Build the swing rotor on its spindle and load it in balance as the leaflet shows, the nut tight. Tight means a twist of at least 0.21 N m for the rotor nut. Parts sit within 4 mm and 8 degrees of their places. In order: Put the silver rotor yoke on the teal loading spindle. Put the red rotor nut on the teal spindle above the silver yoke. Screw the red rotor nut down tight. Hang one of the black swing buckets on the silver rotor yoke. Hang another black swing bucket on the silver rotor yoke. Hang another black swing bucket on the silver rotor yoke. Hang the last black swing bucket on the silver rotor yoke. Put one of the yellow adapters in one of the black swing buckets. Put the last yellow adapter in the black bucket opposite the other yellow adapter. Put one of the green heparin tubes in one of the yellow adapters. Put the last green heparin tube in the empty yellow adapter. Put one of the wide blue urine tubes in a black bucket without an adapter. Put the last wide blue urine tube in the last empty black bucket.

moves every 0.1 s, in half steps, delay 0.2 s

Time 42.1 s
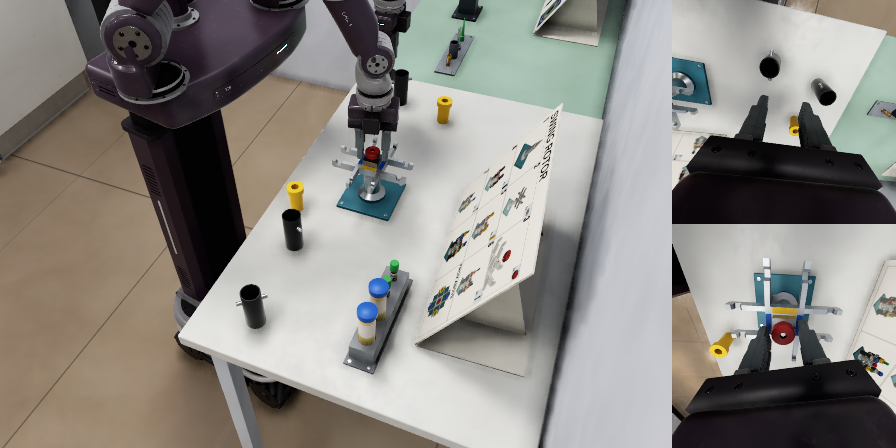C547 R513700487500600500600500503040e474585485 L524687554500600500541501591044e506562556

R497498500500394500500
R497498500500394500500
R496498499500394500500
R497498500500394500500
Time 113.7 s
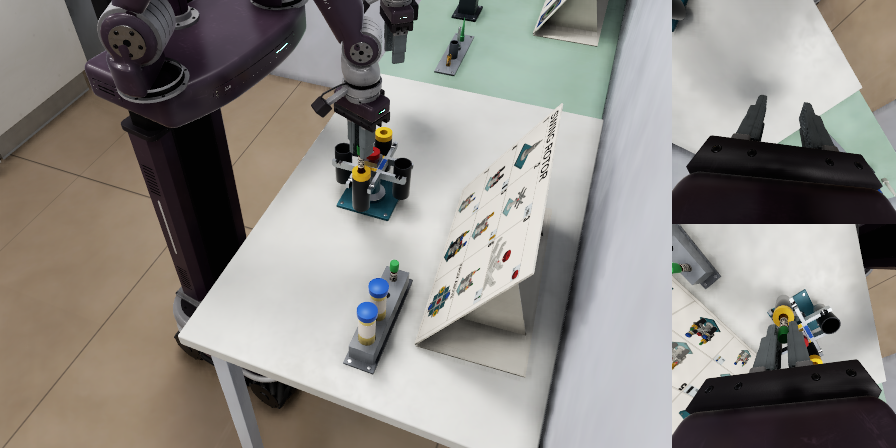C547 R506688473499600500429500570015e467573477 L528687561500600500477500597047e506564561

R497522500
R496516499
R496508499
R497504500
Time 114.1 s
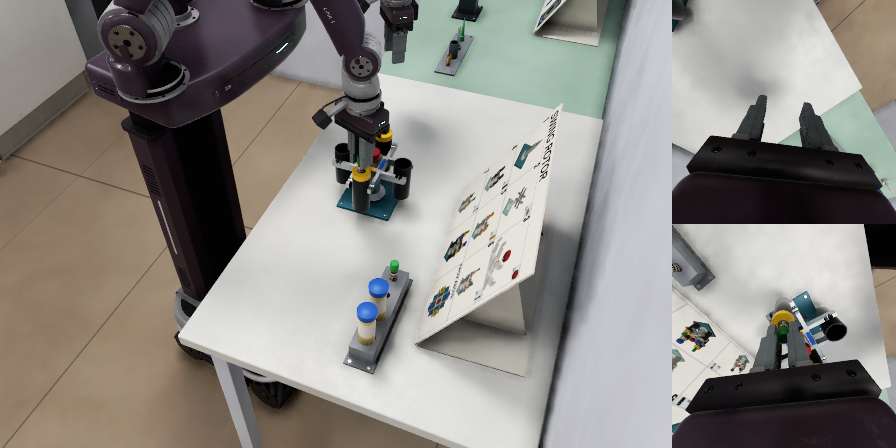C547 R506693473500600500429500570015e469577477 L528687561500600500477500597047e506564561

hold
hold
hold
R496498499500500500515
R496498499500500500512
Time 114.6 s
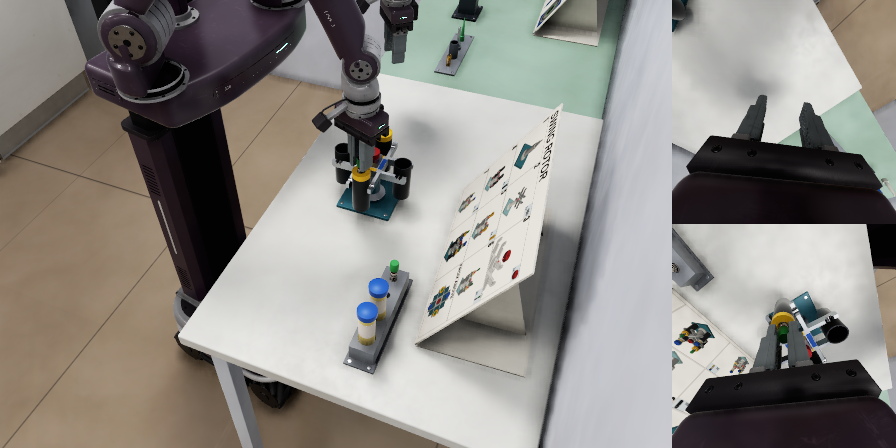C547 R506694473500600500429500570015e470577477 L528687561500600500477500597047e506564561

hold
R499498499
R499496499
hold
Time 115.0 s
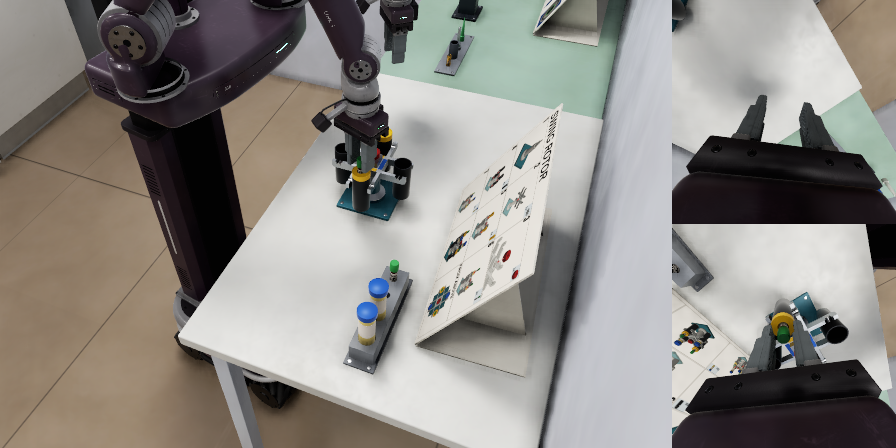C547 R506694473500600500429500570027e470577476 L528687561500600500477500597047e506564561

R496488499
R496476499
R499462489
R504452471501504499500
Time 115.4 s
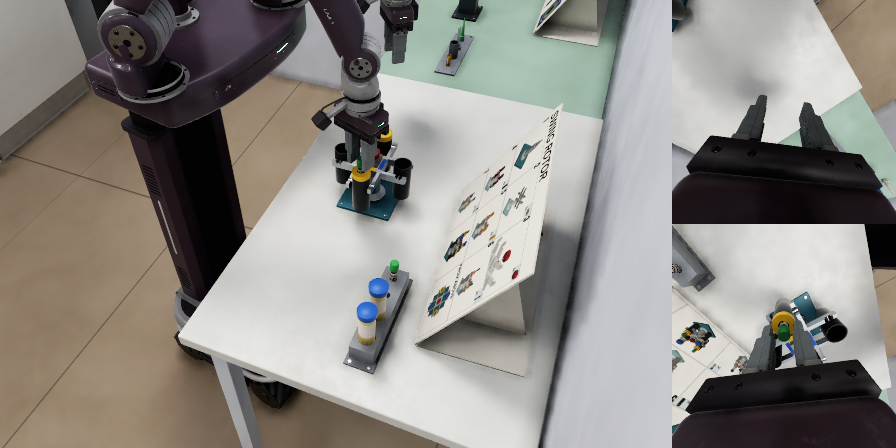C547 R506691473500600500429500570027e468575477 L528687561500600500477500597047e506564561

R511460440501508499509
R518486408500510500500
R526512388500512500500
R530528381500514500500
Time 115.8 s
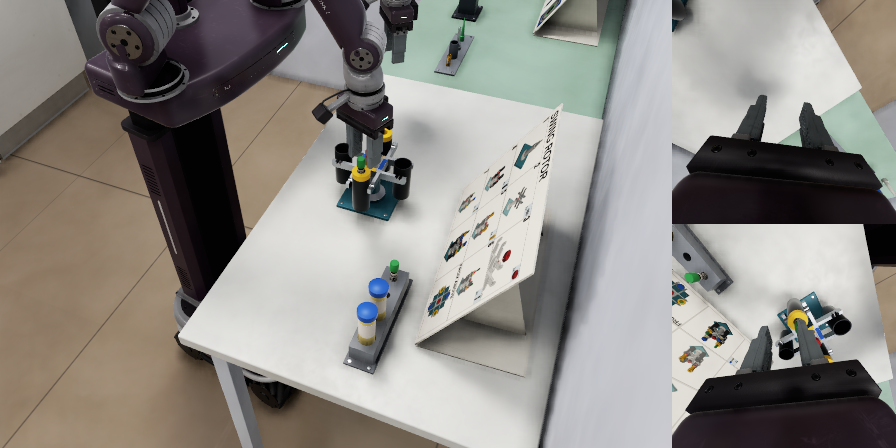C547 R509684460501600500432500573036e466572470 L528687561500600499477501597047e506564561

R530536381497514500500
R527542384497514500500
R523546397499512499500
R520552418497510497500
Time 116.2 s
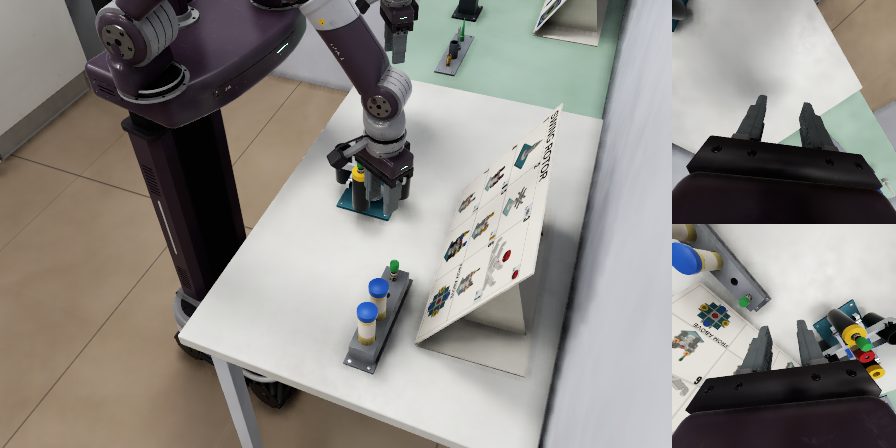C547 R516692435499600501440499580036e472584454 L528687561500600500477500597047e506563561

R514550445497508497500
R507540471
R501524490
R499510499
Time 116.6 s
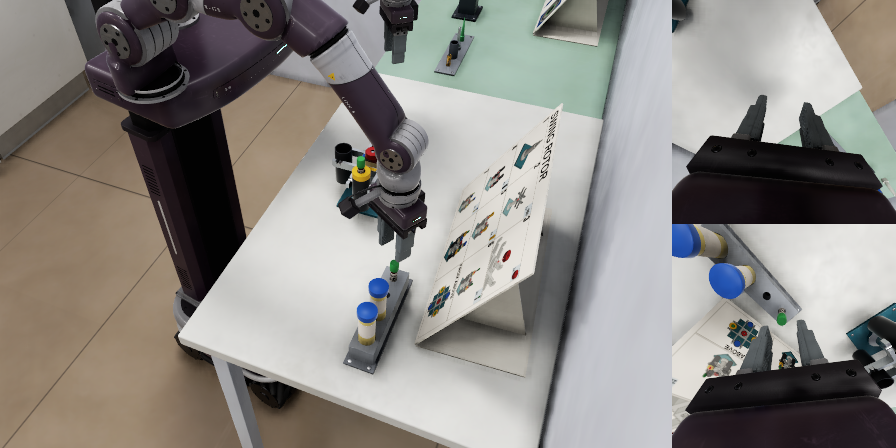C547 R519702422500600501445499583036e475597446 L528687561500600500477500597047e506563561

R497502500
hold
hold
hold
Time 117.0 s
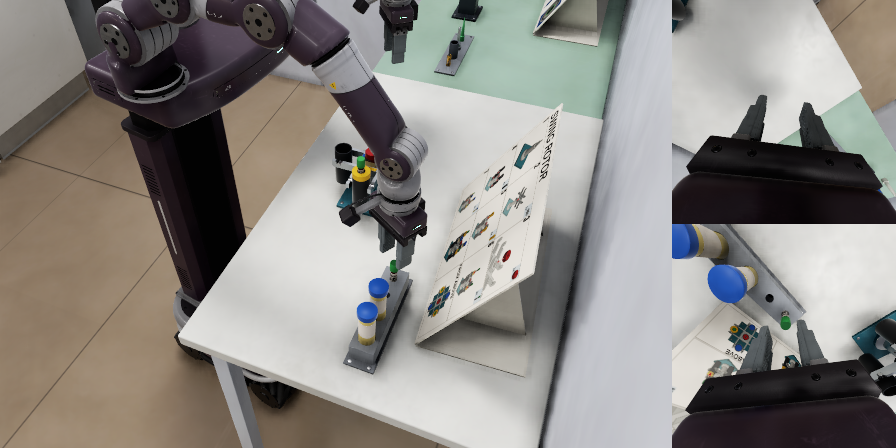C547 R519703421501600500445500583036e475598446 L528687561500600500477500597047e506563561

R499508501
R497518503
R497526503
R497528503
R497526503
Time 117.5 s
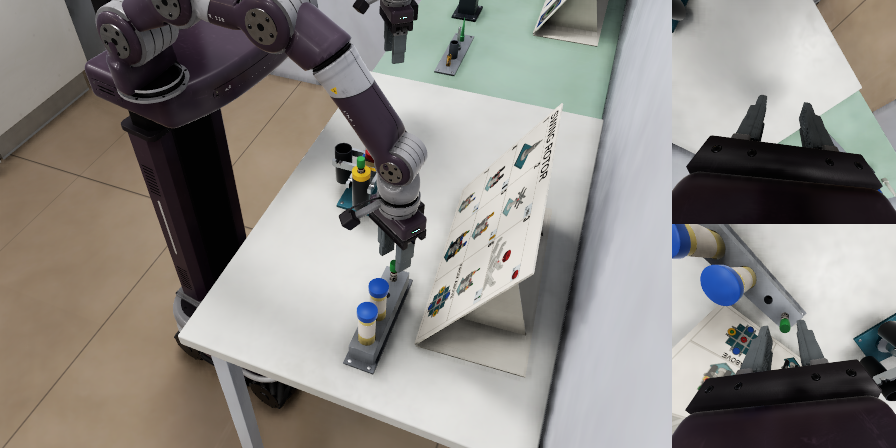C547 R519707422500600500445500583036e476601446 L528687561500600500477500597047e506563561

R499520501
R499514501
R499506501500500500473
hold
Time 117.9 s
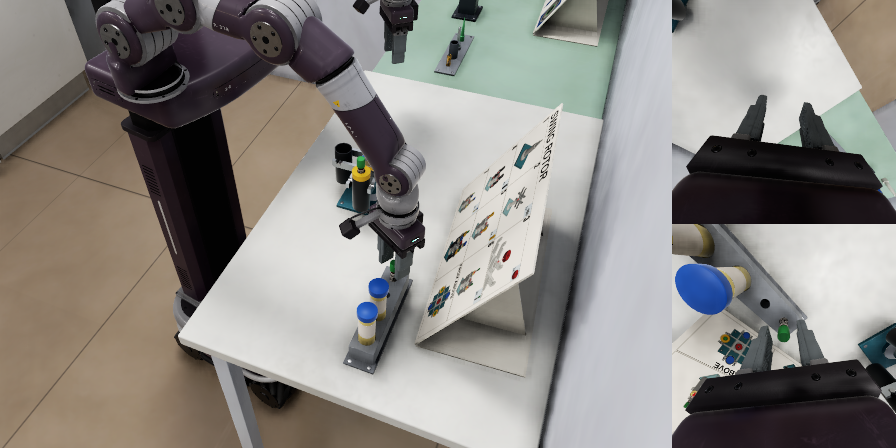C547 R519712422500600500445500583036e477604446 L528687561500600500477500597047e506563561

hold
hold
R497496500
R497480500
R497458500500500500504
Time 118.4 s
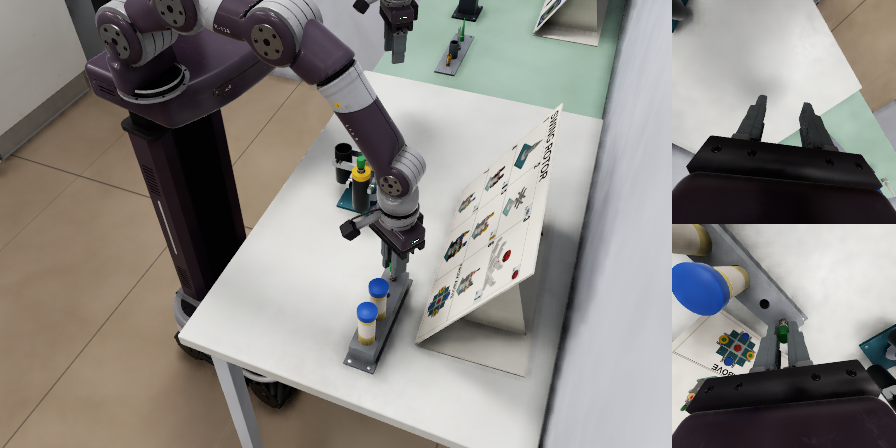C547 R519712422500600500445500583015e477605446 L528687561500600500477500597047e506563561

R497430503
R496410513
R495408547
R493418585
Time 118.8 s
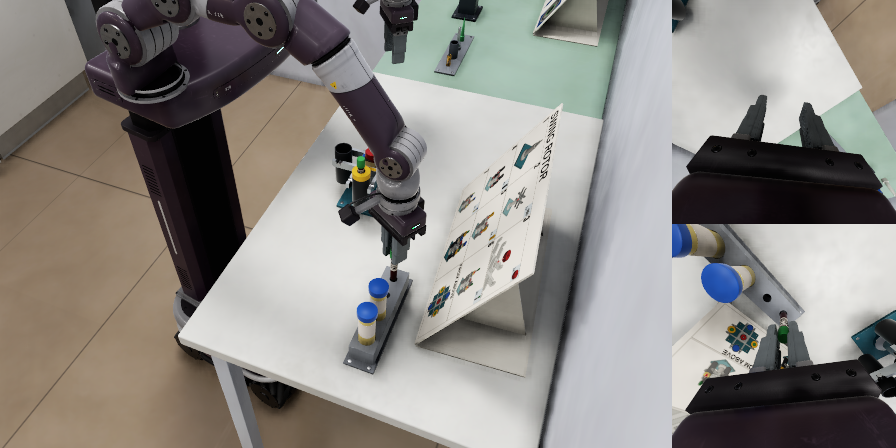C547 R519699423501600500445501583015e474593448 L528687561500600500477500597047e506563561

R495436609
R497448622
R499458629
R501464633
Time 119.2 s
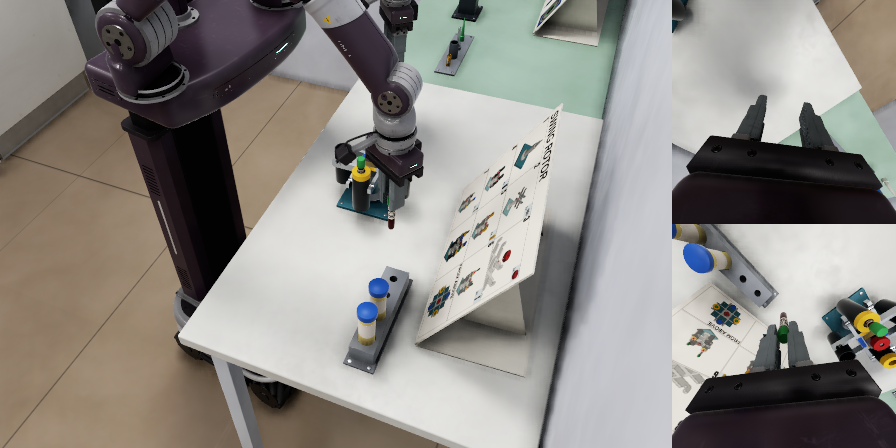C547 R518684445501600499445501583015e470578462 L528687561500600500477500597047e506563561

R499468635
R498470633
R497472635
R497476632
